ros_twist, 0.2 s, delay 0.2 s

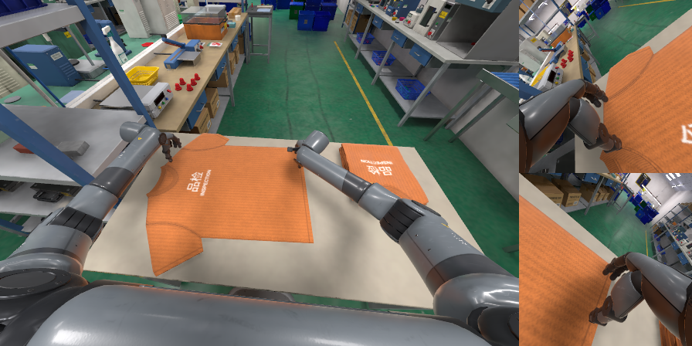R 711 -134 41, 0 0 -100, 100 3 0, 75, tips 17 1 123, 28 92 125, 6 92 125, -17 93 121. L 664 458 77, -1 -1 -100, -100 -4 1, 75, tips 17 -1 123, 28 -92 124, 6 -93 125, -17 -93 121. Base. Head 5 52. Camera 125 7 657, 61 5 -79, 9 -100 0

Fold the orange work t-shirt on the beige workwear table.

right_twist: {linear: {x: 0.001, y: 0.000, z: -0.015}, angular: {x: 0.00, y: 0.00, z: 0.00}}
right_gripper: {position: 0.075}
right_thumb: {thumb_x: 0.000, thumb_y: 0.000, thumb_z: 0.000}
right_index: {index_x: 0.000, index_y: 0.000, index_z: 0.000}
right_middle: {middle_x: 0.000, middle_y: 0.000, middle_z: 0.000}
right_ring: {ring_x: 0.000, ring_y: 0.000, ring_z: 0.000}
left_twist: {linear: {x: 0.033, y: 0.014, z: -0.082}, angular: {x: 0.00, y: 0.00, z: 0.00}}
left_gripper: {position: 0.075}
left_thumb: {thumb_x: 0.000, thumb_y: 0.000, thumb_z: 0.000}
left_index: {index_x: 0.000, index_y: 0.000, index_z: 0.000}
left_middle: {middle_x: 0.000, middle_y: 0.000, middle_z: 0.000}
left_ring: {ring_x: 0.000, ring_y: 0.000, ring_z: 0.000}
cmd_vel: {linear: {x: 0.000, y: 0.000}, angular: {z: 0.00}}
head: {pan: 0.00, tilt: 0.00}
